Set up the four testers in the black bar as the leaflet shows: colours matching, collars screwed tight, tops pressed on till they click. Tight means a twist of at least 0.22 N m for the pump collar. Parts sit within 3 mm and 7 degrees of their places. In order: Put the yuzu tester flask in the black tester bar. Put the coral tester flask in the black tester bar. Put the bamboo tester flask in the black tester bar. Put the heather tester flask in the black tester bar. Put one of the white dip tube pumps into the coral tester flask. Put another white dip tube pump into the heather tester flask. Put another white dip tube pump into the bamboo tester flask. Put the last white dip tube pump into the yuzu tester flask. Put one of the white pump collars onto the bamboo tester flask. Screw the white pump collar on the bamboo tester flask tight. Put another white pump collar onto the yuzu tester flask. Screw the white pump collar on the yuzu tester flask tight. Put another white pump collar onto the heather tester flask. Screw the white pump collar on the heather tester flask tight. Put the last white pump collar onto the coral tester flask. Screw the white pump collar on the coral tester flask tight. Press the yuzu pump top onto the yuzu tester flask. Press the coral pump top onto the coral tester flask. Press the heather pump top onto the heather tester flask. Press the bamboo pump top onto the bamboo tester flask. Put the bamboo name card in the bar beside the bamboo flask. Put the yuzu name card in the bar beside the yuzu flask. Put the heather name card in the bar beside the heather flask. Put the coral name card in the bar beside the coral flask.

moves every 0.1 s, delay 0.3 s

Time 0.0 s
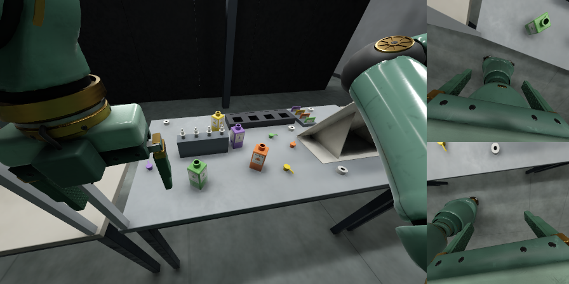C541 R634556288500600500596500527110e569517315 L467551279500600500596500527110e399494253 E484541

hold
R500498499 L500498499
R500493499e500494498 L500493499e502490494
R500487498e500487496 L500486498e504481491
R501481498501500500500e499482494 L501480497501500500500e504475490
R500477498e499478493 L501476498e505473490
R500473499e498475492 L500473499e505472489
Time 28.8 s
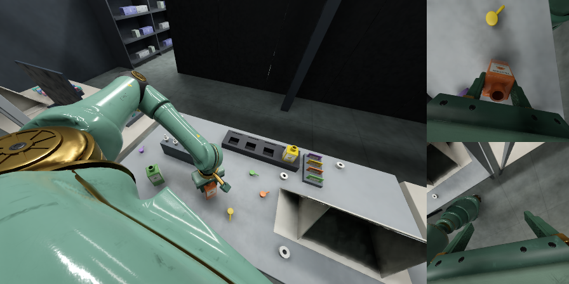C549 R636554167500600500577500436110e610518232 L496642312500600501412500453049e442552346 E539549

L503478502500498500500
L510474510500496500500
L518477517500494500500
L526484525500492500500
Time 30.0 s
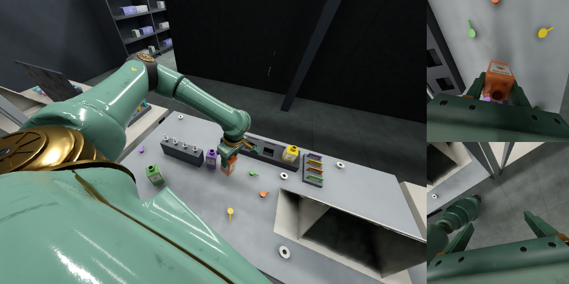C549 R636554167500600500577500436110e610518232 L519627336500600500428500431049e454542347 E539549

L508491554501488500500
L504492551501489500500e515500498
L503494546501490500500
L502499538501493500500
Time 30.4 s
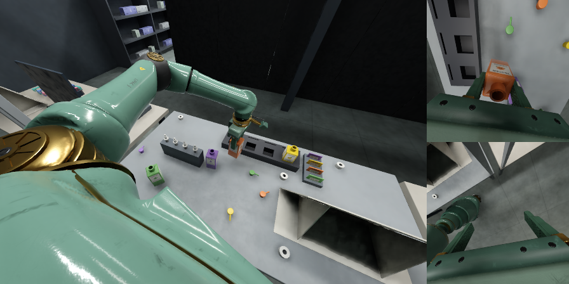C549 R636554167500600500577500436110e610518232 L527623357500600500443500418049e460542347 E539549

L501506530501495500500
L500514518502497500500
L499518507
L498513501501500500500
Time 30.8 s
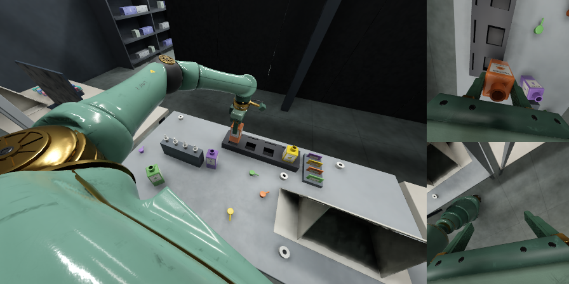C549 R636554167500600500577500436110e610518232 L530621377500600499456499410049e468544346 E539549

hold
L499500500
hold
L500501499
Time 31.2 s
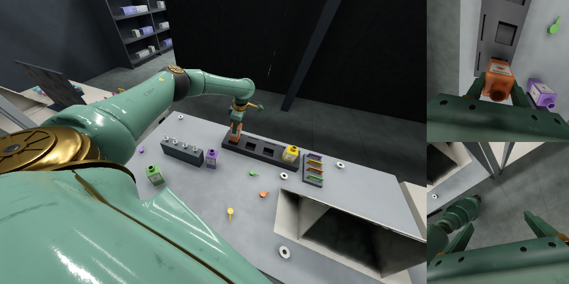C549 R636554167500600500577500436110e610518232 L530627382500600501458500409049e472549345 E539549

L499506499
L499512499
L499514499
L499512500
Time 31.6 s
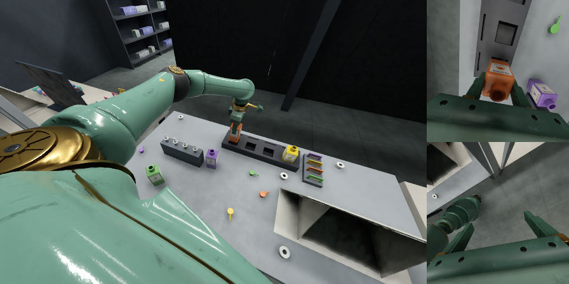C549 R636554167500600500577500436110e610518232 L530628382500600501458500409049e472549345 E539549

L499511500
L500510500
L500510499
L500510499
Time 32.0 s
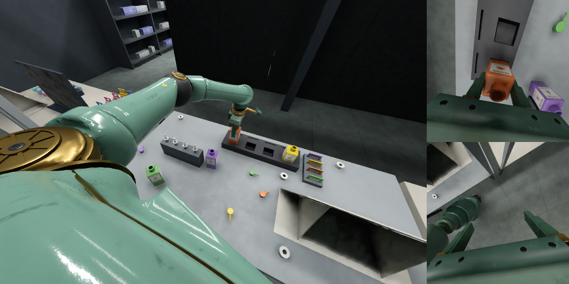C549 R636554167500600500577500436110e610518232 L529633382500600500458500409049e473552344 E539549

L499509500
L499509500
L500505500
hold
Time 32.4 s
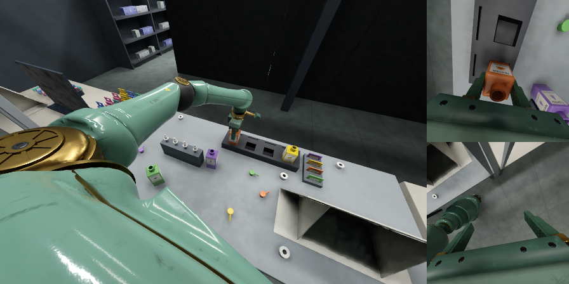C549 R636554167500600500577500436110e610518232 L529638382500600501458500409049e474555343 E539549

hold
hold
Le497507500
Le495513499
Le495515497
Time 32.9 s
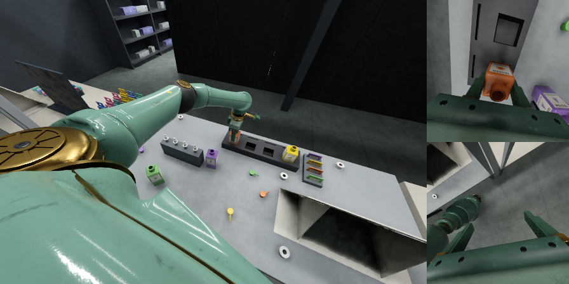C549 R636554167500600500577500436110e610518232 L529640382500600501458500409049e475557342 E539549

Le496516496
Le497515496
Le498515495
Le499515495
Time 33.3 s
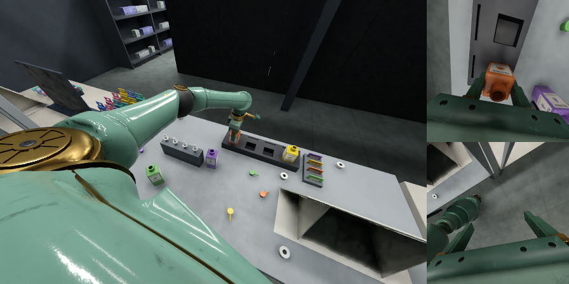C549 R636553167500600500577500436110e610517232 L530640382500600500458500409049e474561341 E539549

Le500516494
L500500499e501516493
Le502514493
hold
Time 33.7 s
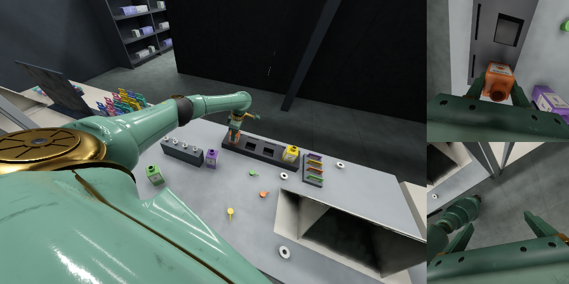C549 R636554167500600500577500436110e610518232 L529640382500600500458500409049e473568339 E539549

hold
hold
L500500500500500500522
hold
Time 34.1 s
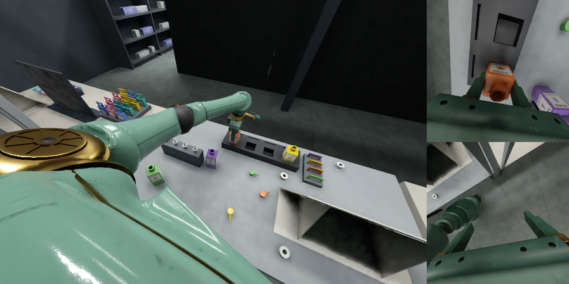C549 R636554167500600500577500436110e610518232 L529640382500600501458500409049e473573337 E539549

hold
hold
L500496499
L499487500
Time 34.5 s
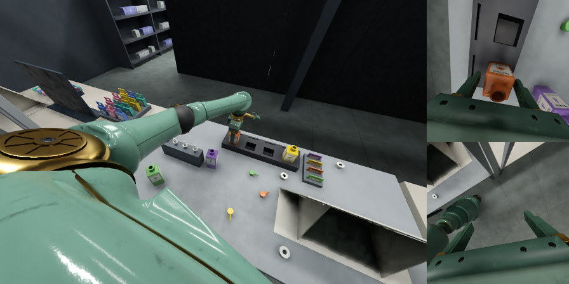C549 R636554167500600500577500436110e610518232 L529640382500600500458500409071e473573337 E539549

L500476500
L500467500
L497463499
L492466495500502500500
